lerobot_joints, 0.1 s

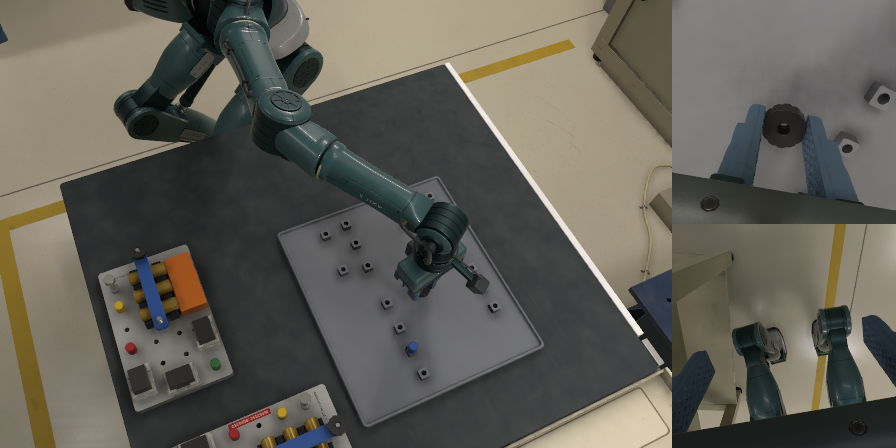R joints 104 15 -70 88 -76 114 -101, 416 -29 228, 0 0 -100, 0 -100 0, 110. L joints 110 65 87 44 72 85 -22, 78 810 44, -1 1 -100, 100 -6 -1, 29. Torso joints 164. Base. Camera 516 1039 1034, -35 -37 -86, -77 63 4
{"right_j1.pos": 104.3, "right_j2.pos": 15.2, "right_j3.pos": -69.7, "right_j4.pos": 88.3, "right_j5.pos": -75.7, "right_j6.pos": 113.8, "right_j7.pos": -101.4, "right_grip.pos": 100, "left_j1.pos": 110.3, "left_j2.pos": 64.6, "left_j3.pos": 87.0, "left_j4.pos": 44.4, "left_j5.pos": 72.4, "left_j6.pos": 84.6, "left_j7.pos": -21.7, "left_grip.pos": 26, "t1.pos": 163.9, "forward.pos": 0.0, "left.pos": 0.0, "turn_left.pos": 0.0}

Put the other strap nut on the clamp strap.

{"right_j1.pos": 104.3, "right_j2.pos": 15.2, "right_j3.pos": -69.7, "right_j4.pos": 88.3, "right_j5.pos": -75.7, "right_j6.pos": 113.8, "right_j7.pos": -101.4, "right_grip.pos": 100, "left_j1.pos": 113.8, "left_j2.pos": 62.3, "left_j3.pos": 80.4, "left_j4.pos": 45.3, "left_j5.pos": 73.5, "left_j6.pos": 88.6, "left_j7.pos": -15.7, "left_grip.pos": 0, "t1.pos": 163.9, "forward.pos": 0.0, "left.pos": 0.0, "turn_left.pos": 0.0}
